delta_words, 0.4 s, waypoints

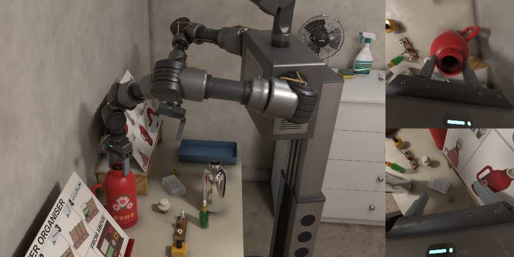R -104 889 1490, -26 82 -51, -89 0 46, 110. L -252 867 1208, 0 100 0, -79 0 61, 61. Base. Camera 1955, 1 50 87, 100 -1 0

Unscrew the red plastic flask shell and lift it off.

R right 0 L down 4 near 1 ccw 8 close 10 B500500500
